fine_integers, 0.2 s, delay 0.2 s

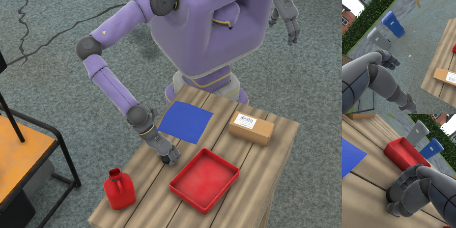R 450 -481 818, 1 0 -100, 94 34 1, 44, tips 17 11 106, 26 70 107, 7 70 107. L 482 -34 1191, 0 0 -100, -100 0 0, 83, tips 17 11 104, 26 -92 107, 7 -92 107. Camera 1289 -881 2112, -58 30 -75, 52 85 -6
44974,-48055,81819,17971,25676,92,4356,1681,1051,10555,2632,6967,10681,718,6967,10681,48166,-3366,119135,22242,-22185,-34,8260,1679,1078,10424,2632,-9181,10655,718,-9181,10655

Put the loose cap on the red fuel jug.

44976,-48057,81823,17971,25677,95,3139,1681,1380,10556,2632,6289,10681,718,6111,10684,48153,-3367,119134,22240,-22188,-14,8260,1679,1078,10424,2632,-9181,10655,718,-9181,10655
